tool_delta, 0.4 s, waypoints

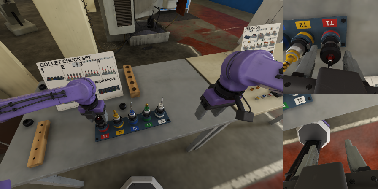R 247 369 228, 0 100 1, 98 0 19, 59. L -210 496 277, 0 100 0, -100 0 -2, 57. Base. Head 0 49. Camera 1473, 0 75 66, 100 0 0

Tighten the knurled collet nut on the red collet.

R500500500500500500500 L501500500500500500492 B500500500
